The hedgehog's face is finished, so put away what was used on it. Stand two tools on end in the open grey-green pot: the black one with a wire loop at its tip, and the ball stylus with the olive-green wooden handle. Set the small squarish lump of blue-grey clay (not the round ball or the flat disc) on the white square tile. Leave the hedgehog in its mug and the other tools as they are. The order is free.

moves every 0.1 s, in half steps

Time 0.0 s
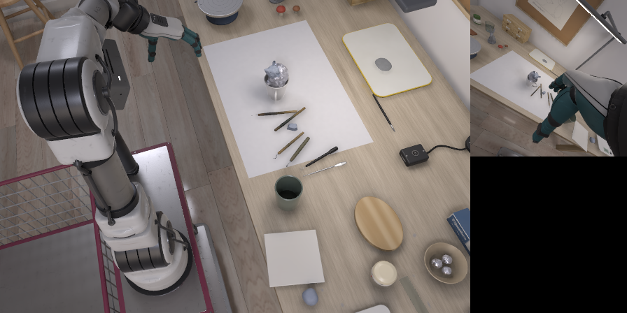C560 R448691438500600500596500528096t515488623i521606624m504606625r487607622e434609337

R498498499
Rm500498500
Ri498500500m500481499r500489501
Ri496500500m500456485r500458494
Ri495500500m502444462r502436467
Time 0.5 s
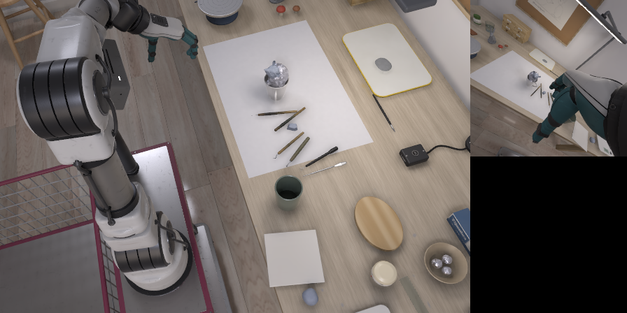C560 R449691438500600500596500528087t515488623i518605624m504574618r487579621e434609337

Rm502457456r503448447
Ri498500500m502481468r502476456
R497498500r501496478
Rm500499494r500499493
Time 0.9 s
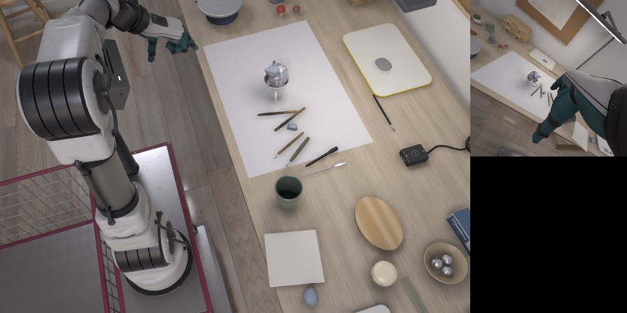C560 R448691438500600500596500528071t515488623i516605624m506544579r490540571e434609337

Rt500501500i499499500m500500495r500500495
R509506494500506500500t500512501i499489501
R525520486501514498500t500512501
R547538480501522498500t500514499i500485496
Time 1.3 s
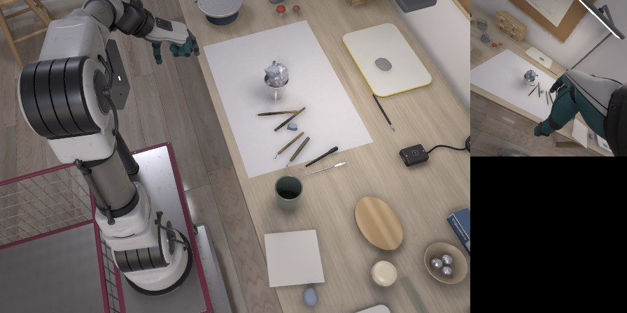C560 R452695436500600501598500522055t515499624i515595625m506544574r490540566e434609338

R565552473500526497500t500511494i500487489
R574560470500530497500t500513486i501486483
R578562468500530497500t500511485i501489487
R579560467500530497500t501511488i502490493
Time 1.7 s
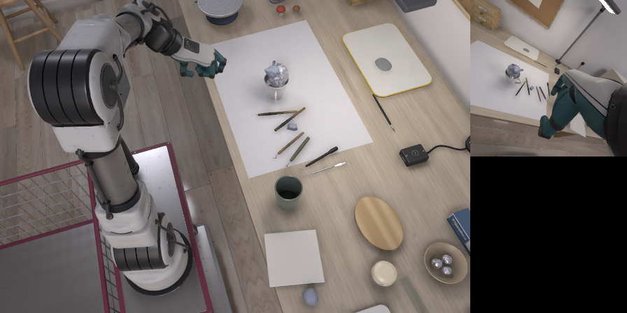C560 R469708430502600500600498500031t516514610i516577608m506544574r490540566e435610343

R577554467500528497500t501512494i501490498
R578552468500528497500i501489500
R579556471500530497500t501510499i500495500
R577558470500530497500t501506500i500498500
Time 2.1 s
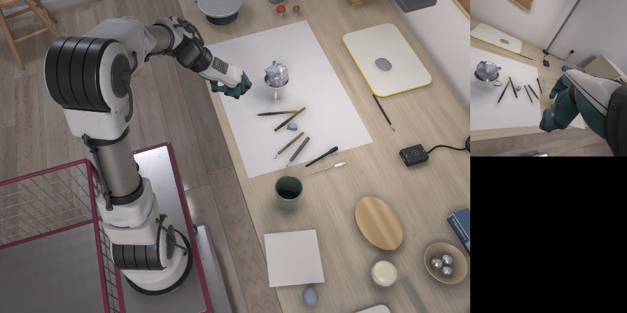C560 R486720423503600499598497479014t517526606i517567608m506543574r490540566e439612351

R578558468500530497500t500499499i501496498m500500499r500500499
R578558465500530497500t500499500i500497500m501500500
R579558467500530497500t500501500i500498500m500500501
R579558467500528497500m500500501
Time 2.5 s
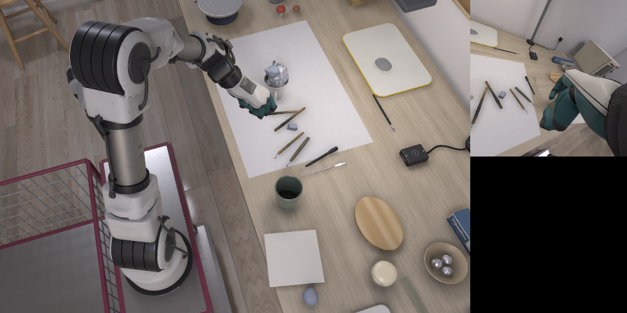C560 R501732417504600498592496460012t517527606i518564608m507543574r490540566e444616363

R580556469500528497500t500502499i500497499
R583556469500530497500t501507497i502492497m500500497r500500498
R583558469500530497500t500502499i500498499m500500499r500500501
R579560467500530497500t500500501i499503501m500500501r500500501
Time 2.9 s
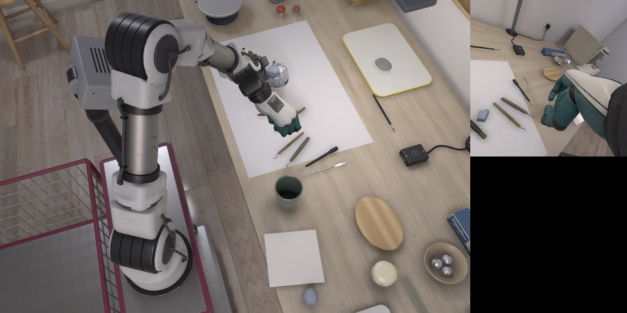C560 R521746410505600496579494439005t517532605i518560606m506543573r490540565e453624376

R575558469500528497500t500497502i499505502m500500502
R571564471498528499500
R567568473498528499500
R559572477500528497500
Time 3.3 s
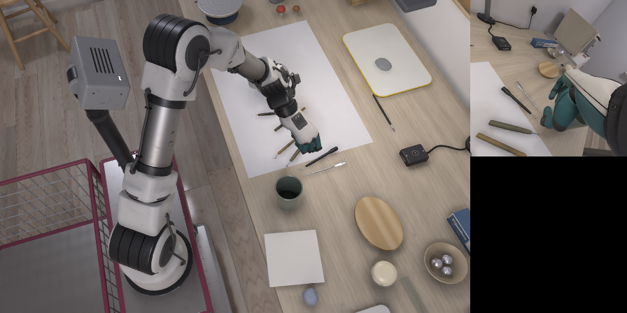C560 R537761404504600494565493424009t517530606i518564608m506543574r490540566e465636387

R547574480500530497500
R532566487498528499500
R518550493498524499500
R507528498500514497500
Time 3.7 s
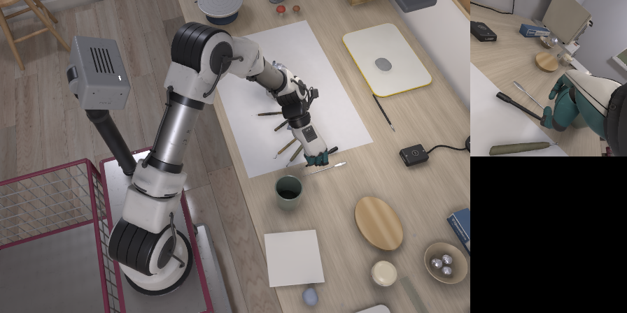C560 R543774402504600492549491413009t517529606i518564608m506543574r490540566e474649396

R501510498501506498500
hold
R497496500500500500500
hold
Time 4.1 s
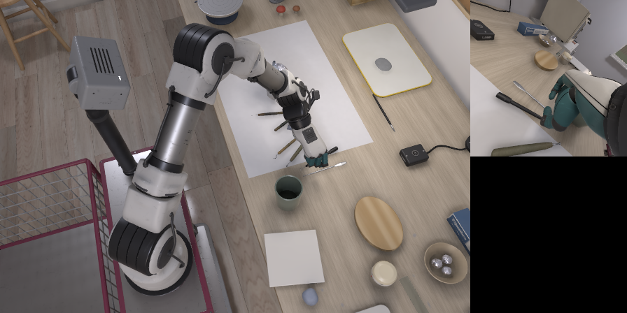C560 R543775402504600492548491413009t517529606i518564608m506543574r490540566e475651396

hold
R498508503
R493524510
R492538511
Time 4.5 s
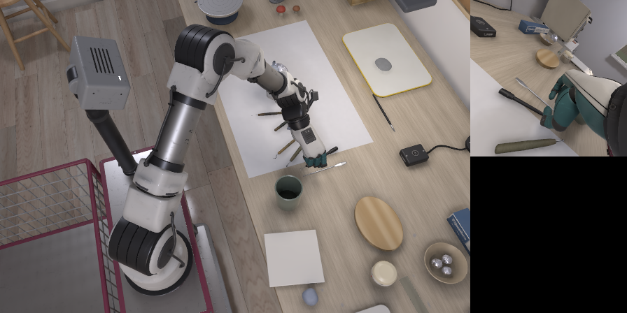C560 R542779403504600492548491413009t517529606i518564608m506543574r490540566e475653398

R495544506
R499538502
R497528500
R497514500
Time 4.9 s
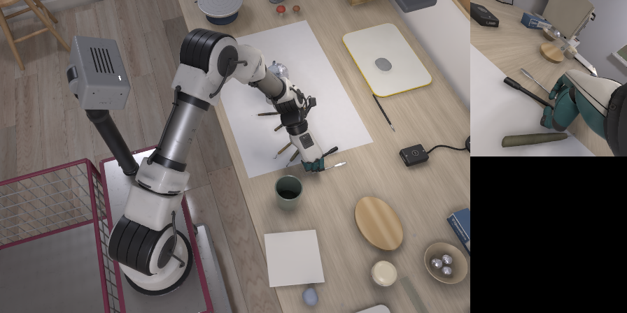C560 R542786404504600492548491413009t517529606i518564608m506543574r490540566e476659402

R498504499
hold
hold
hold
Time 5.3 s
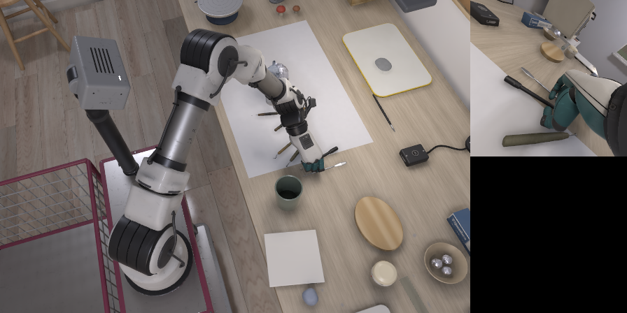C560 R542787404504600492548491413009t517529606i518564608m506543574r490540566e476660402

hold
hold
R497494498
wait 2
Rt500501500i500499500
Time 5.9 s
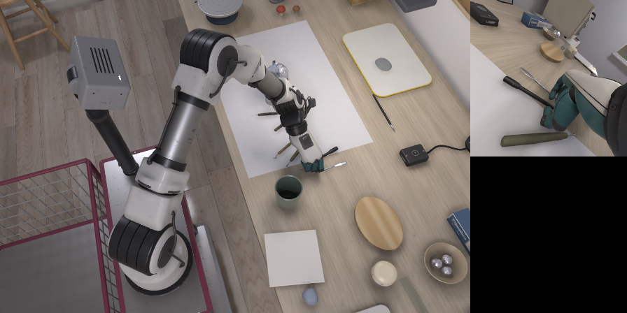C560 R542786404504600492548491413009t517529606i518564608m506543574r490540566e476659402

R498500499t500505500i500495500
hold
R498500499i500495500
Rt500502500i501495500
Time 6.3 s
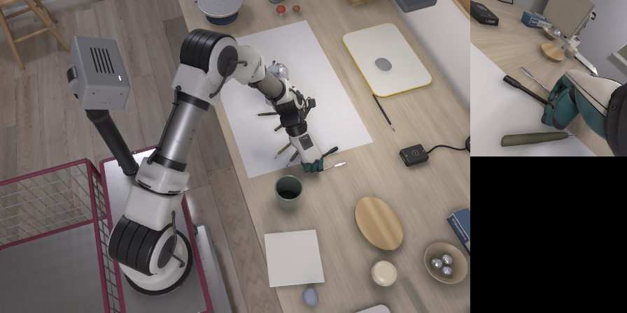C560 R542787404504600492548491413002t517534606i518559608m506543574r490540566e476660402

Ri501495500
Rt500497500i501495500
Ri500495500
Ri500495499
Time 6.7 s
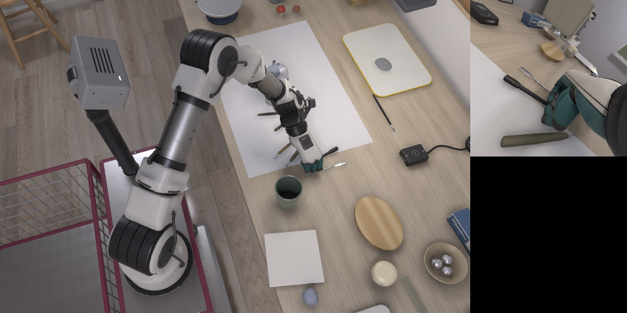C560 R542787404504600492548491413001t517532606i519553608m506543574r490540566e476660402

Ri500495499
Ri501495498
Rt500502500i500498499m500500499
Rt501505499i501497498m500500497r500500497
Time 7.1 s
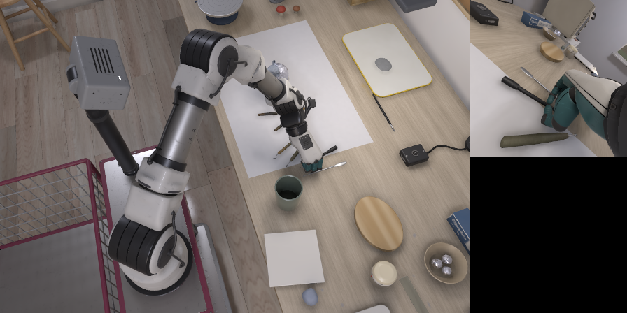C560 R542787404504600492548491413000t517532606i519551608m506543574r490540566e476660402

hold
Ri501496497m500500497r500500497
Rt500504498m500500497r500500497
Rm500500497
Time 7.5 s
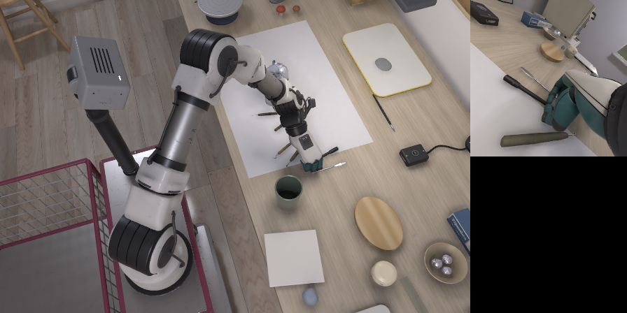C560 R542787404504600492548491413000t518534606i519552608m506543570r490540562e476660402

R500496500i501495497m500500497r500500497
R498482499
R498466499499498502500m500500497r500501497
R500446500496496509500
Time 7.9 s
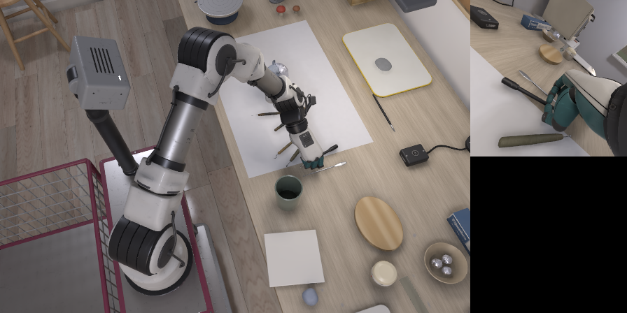C560 R542782404503600492549491413000t518535606i520552608m506543567r490541559e476657401

R500434500490494520500
R498424496487494528500m500501498r500501499
R496422492485492531500
R494426488485492531500
